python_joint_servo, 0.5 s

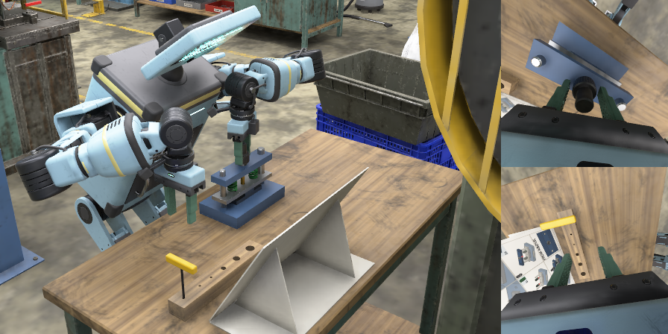R joints 139 64 -87 103 -76 109 -46, 466 -371 217, 0 0 -100, -100 5 0, 50. L joints 134 20 -84 120 108 -92 -64, 348 32 163, 0 0 -100, -26 97 0, 52. Torso joints 380. Base. Camera 1266 -1248 940, -51 73 -46, 82 57 -1
right.servo_j([2.422, 1.120, -1.510, 1.796, -1.332, 1.902, -0.796])
right.gripper.move(0.050)
left.servo_j([2.346, 0.350, -1.467, 2.098, 1.887, -1.610, -1.115])
left.gripper.move(0.052)
torso.move(0.380)
base.move(0.000, 0.000, 0.000)

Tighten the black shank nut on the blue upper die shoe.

left.servo_j([2.459, 0.360, -1.576, 2.099, 1.946, -1.498, -0.093])
